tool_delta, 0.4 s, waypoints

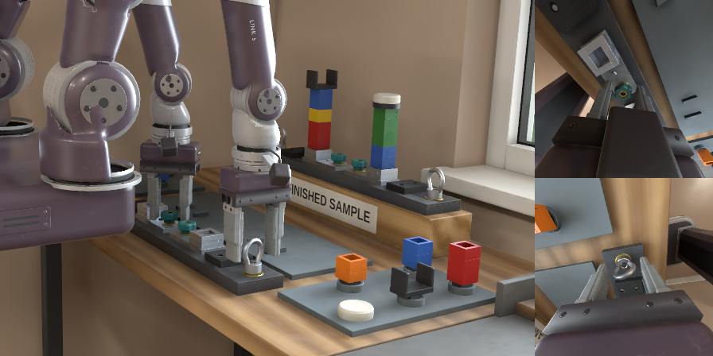R -7 389 1251, 0 100 0, -84 0 -54, 56. L -153 399 1476, 0 100 0, 99 0 -11, 42. Base. Camera 448, 1 22 98, 100 -4 0

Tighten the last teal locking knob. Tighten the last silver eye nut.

R499500500500500395500 L500500500500500394500 B500500500
